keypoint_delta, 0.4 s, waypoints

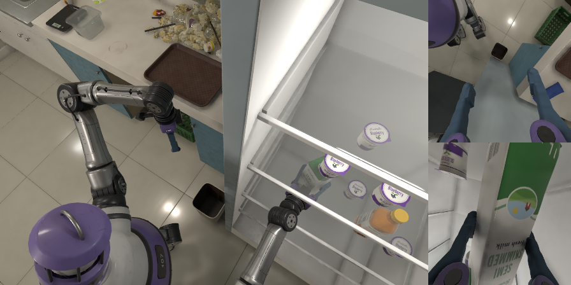R 320 866 292, 67 20 71, -73 0 68, 80. L -175 761 419, 0 100 0, -21 0 98, 100. Camera 1010, -4 89 45, 100 4 0

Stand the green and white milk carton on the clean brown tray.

R406488393453500566436500511 L483485443576495500533492495
